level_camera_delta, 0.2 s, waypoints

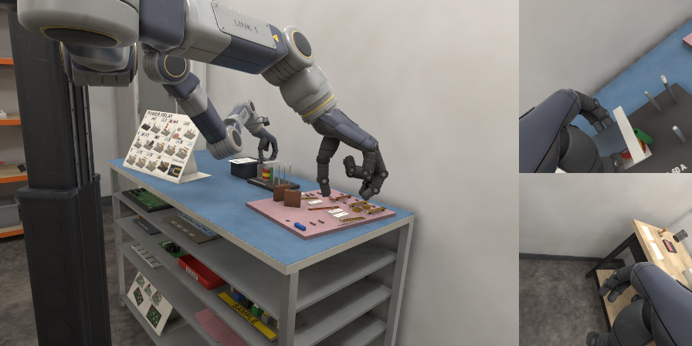R 151 171 576, 1 100 0, 100 -1 0, 49, tips 15 14 125, 24 79 126, 6 78 125, -10 40 66, -21 40 60. L 44 319 1485, 0 100 0, -78 0 -62, 35, tips 15 -22 124, 23 -71 126, 6 -71 125, -10 -42 56, -22 -42 51. Base. Camera 428, 1 25 97, 100 -4 0

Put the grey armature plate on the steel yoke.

R500500500500500500501t500500500m500499500r500500500l500500499 L501503500499500495485t502480495i499511498m500510497r500500500l500500500 B500500500
